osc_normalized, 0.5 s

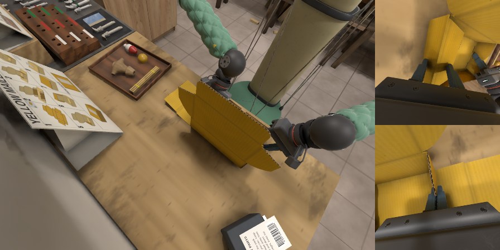R 709 29 25, 57 6 -82, 11 -99 0, 2. L 653 250 64, 18 -46 -87, 11 -87 48, 47. Base. Camera 1007 244 612, -33 -32 -89, -76 65 5

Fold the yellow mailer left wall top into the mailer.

[0.000, 0.000, 0.000, 0.000, 0.000, 0.000, 1.00, 0.068, 0.007, -0.130, 0.503, -0.215, 0.089, 0.39, 0.000, 0.000, 0.000]
